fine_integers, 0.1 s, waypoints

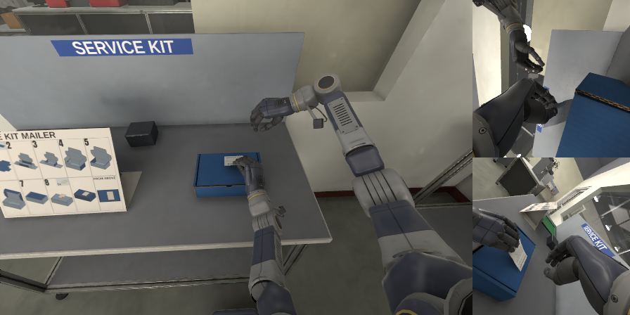R 650 -112 1080, 27 34 -90, -7 94 34, 8, tips 15 35 124, 21 58 125, 4 58 125, -12 59 121, -28 61 109. L 578 -45 972, 78 54 -31, -55 36 -75, 0, tips 15 -41 124, 21 -54 125, 4 -52 125, -12 -49 121, -27 -51 109. Base. Camera 115 -6 1475, 71 -3 -71, -5 -100 0
65037,-11168,107994,-258,28179,5019,823,1461,3502,12430,2090,5839,12545,391,5810,12535,-1205,5919,12134,-2783,6063,10948,57849,-4494,97171,-13005,13685,-2080,0,1469,-4149,12416,2137,-5395,12542,415,-5208,12510,-1183,-4893,12134,-2714,-5062,10932,0,0,0

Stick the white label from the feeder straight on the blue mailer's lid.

65438,-8606,105055,107,28666,4658,807,1455,3480,12434,2087,5814,12523,391,5794,12571,-1207,5985,12138,-2778,6127,10950,57856,-4500,97167,-13099,13586,-2023,87,1399,-4746,12196,2110,-5085,12439,385,-4813,12277,-1188,-4799,12066,-2748,-5109,10933,27,-42,-1
